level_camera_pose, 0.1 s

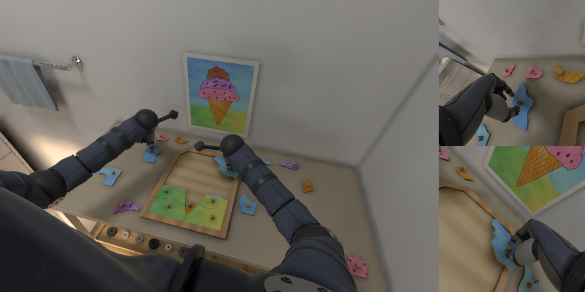R 63 610 545, 5 100 0, 15 -1 99, 1, tips 15 35 124, 16 57 126, 7 45 62, -10 43 56, -22 42 51. L -261 609 642, 0 100 0, 58 0 -81, 11, tips 16 -28 124, 15 -66 125, 6 -43 74, -10 -40 66, -21 -39 59. Base. Camera 656, 2 68 73, 100 -4 0
R516652386505600500515499599001t500500500i500500500m500500500r500500500l500500500 L435652411500600500558500419011t500500500i500500500m500500500r500500500l500500500 B500500500

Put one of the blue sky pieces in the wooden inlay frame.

R516652387498600506513494599000t501508498i502492497r500499500l501499500 Lt500500501r500500499
